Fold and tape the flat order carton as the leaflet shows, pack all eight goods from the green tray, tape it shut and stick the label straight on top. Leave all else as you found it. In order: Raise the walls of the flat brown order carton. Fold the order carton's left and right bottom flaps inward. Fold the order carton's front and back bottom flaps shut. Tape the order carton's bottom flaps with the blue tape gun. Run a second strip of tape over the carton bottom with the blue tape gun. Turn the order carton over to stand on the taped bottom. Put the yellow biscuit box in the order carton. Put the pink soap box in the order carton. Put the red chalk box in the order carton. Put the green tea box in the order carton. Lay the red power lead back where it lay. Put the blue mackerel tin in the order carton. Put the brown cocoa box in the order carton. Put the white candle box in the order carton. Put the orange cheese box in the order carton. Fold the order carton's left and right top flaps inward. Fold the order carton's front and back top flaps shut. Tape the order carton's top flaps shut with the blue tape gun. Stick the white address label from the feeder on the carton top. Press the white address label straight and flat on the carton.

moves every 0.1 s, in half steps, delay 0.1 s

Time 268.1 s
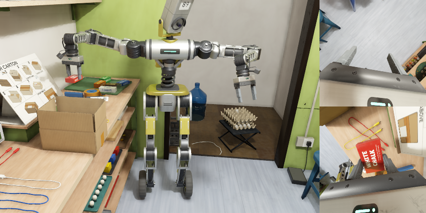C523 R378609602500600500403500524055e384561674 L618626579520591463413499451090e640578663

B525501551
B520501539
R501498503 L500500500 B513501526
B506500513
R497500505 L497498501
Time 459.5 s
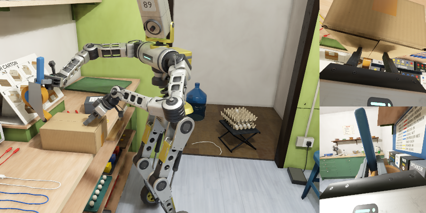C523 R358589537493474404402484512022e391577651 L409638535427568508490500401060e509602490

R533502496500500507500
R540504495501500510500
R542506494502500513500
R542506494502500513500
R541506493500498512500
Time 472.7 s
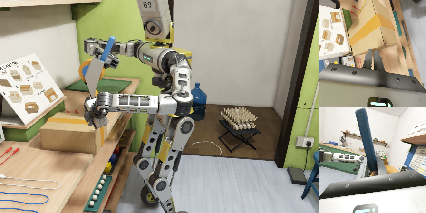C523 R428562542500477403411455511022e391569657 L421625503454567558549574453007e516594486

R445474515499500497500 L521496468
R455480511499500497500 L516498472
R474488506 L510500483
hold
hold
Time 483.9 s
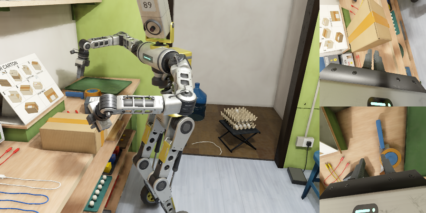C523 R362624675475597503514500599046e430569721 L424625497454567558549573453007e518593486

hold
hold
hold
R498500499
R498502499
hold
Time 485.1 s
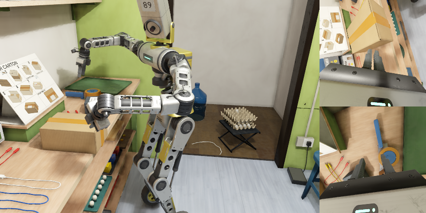C523 R365623679476597504517500598046e432570723 L422625500456567559547574452007e517593486

R502498504 L500498504 B481501442
B478501435
B477501431
R502500501 B477502433
L498500499 B480502438
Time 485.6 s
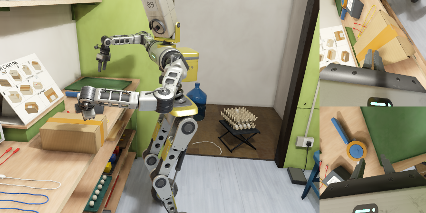C523 R399623718477597510543500590046e477570742 L407625530473568569533573441007e494593492

B483501448
B487500461
R498502499 L501500498 B492500477
hold
R495500497 L500502496
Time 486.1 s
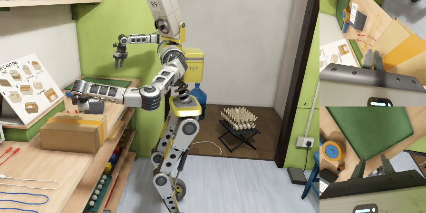C523 R419623732479597513554500584046e498570747 L403625546482568571525573437007e484593496

R497500498
hold
hold
hold
hold
hold
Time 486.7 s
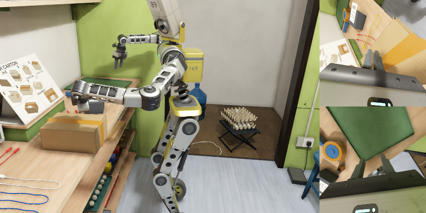C523 R418623732479597513554500584046e498570747 L403625545481567571526574437007e485593496

R497502498499500502500
R489504496499502506500
R476510493500502512500
R468514488500504516500
R459516483498504520500
R451516477495504525500
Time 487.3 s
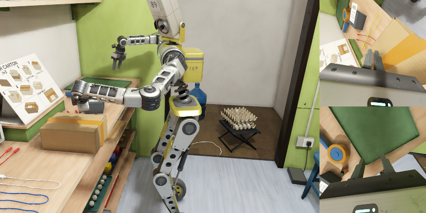C523 R413625730472595513555505583046e497572747 L403625545482567571526573437007e485593496

R446518469492504530500
R445520459490502533500
R446520450485500535500
R448518442479500536500
R453516434474496538500e493518496
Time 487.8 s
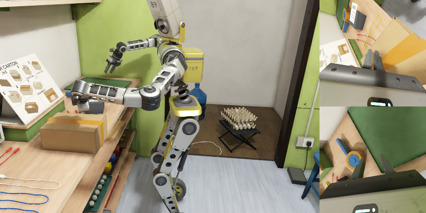C523 R399630721447584507553527580046e493576747 L403625545482567571526573437007e485593496

R462512425469494538500
R473508418464492535500e504538498 Le502502501
R488504412459488532500e511544497
R501506402449484533500
R516504392443480532500
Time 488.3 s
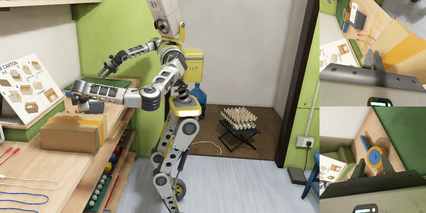C523 R390633700424562481534564569046e493584746 L403625545482567571526573437007e485593496

R534498400445476524500
R545492418453476517500
R553492429459476511500
R559492437462476506500e524518498
R561492445464476502500
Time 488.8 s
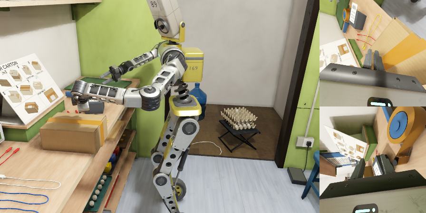C523 R399632678423532445510591540046e499592745 L403625545482567571526573437007e485593496

R564494454468476500500e524512498
R561492461473478498500e524510498
R556494470479480497500
R546494476483482497500e517504498
R538496482488486497500
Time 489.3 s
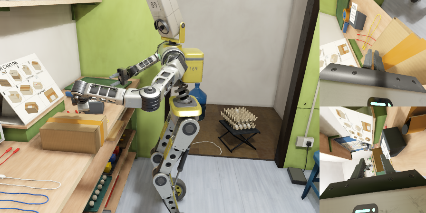C523 R417630665438513423505599513046e507595745 L403625545482567571526574437007e485594496

R528498488492490498500
R515498495496494500500
R505500499
hold
hold
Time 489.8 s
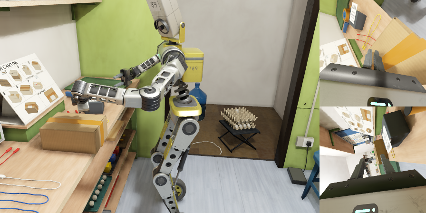C523 R422629663443509419505600507046e508595745 L403625545482567571526573437007e485594496

hold
R497504498498498499484 L492498498495500501540
R495510497497498501500 L482496494486500504540
R495516497496498502500 L473496491479498504538
R496518495496498502500 L467496490476498505500
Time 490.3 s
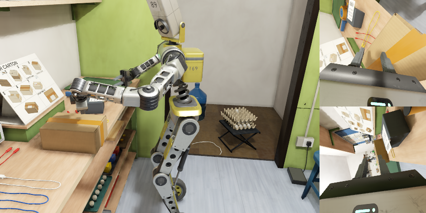C523 R421631663444507418504600506030e507596745 L401624544480572567524570432047e483593497

R494520494496498502500 L457496491472498505500
R492524493496496502500 L448494491469498505500
R491526492496496502500 L441494494466498506500e450476527
R492526491496498502500 L438494495465498508500
R493528489496498502500 L435496497465498508500
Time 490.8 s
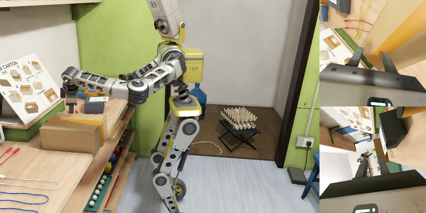C523 R419638660446502416501600502030e504606741 L385623542474588541522547414056e469588504

R492530486496498502500 L432498502465498508500
R491528488497498501500 L429500508465496508500
R490526490 L427502511465496508500
R490526490 L428502514468498507500
R493526489 L428500514471498506500
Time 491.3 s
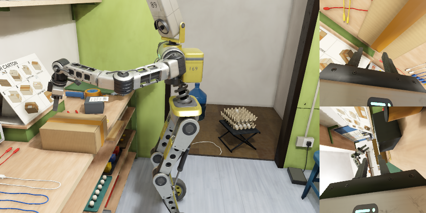C523 R416645657447500415500600500030e502614737 L366623544468594511522519404056e453582520

R494522490 L433500512473498507500
R494518490 L440500512475500507500
R496514491 L450500511482500503500
R495510493 L463500509486500504500
L481502505
